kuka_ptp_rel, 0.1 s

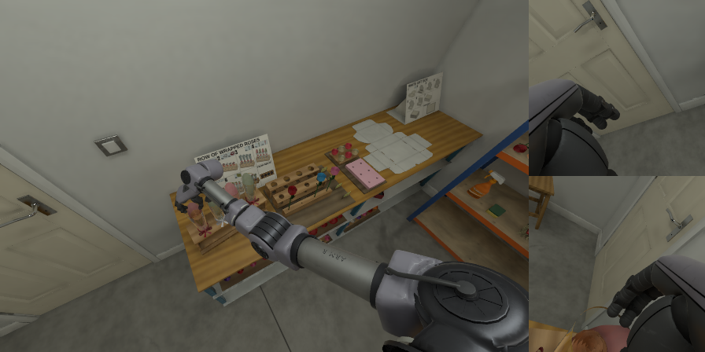R joints 50 -2 43 29 -70 -55, 690 -159 305, 1 2 -100, 61 79 2, 42, tips 15 17 124, 23 75 126, 5 74 126, -12 42 59, -27 39 54. L joints 0 22 116 18 -78 10, 476 359 333, 0 0 -100, -100 0 0, 96, tips 15 12 123, 26 -105 124, 5 -106 125, -16 -106 122, -40 -102 103. Torso joints 677. Base. Head -48 52. Camera 210 -56 1024, 41 -46 -79, -74 -67 0

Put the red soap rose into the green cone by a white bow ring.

R: GRIP(47.5)
R: SET_ring({ring_x -0.2, ring_y -0.2, ring_z 2.3})
R: SET_little({little_x -0.2, little_y -0.6, little_z 2.0})
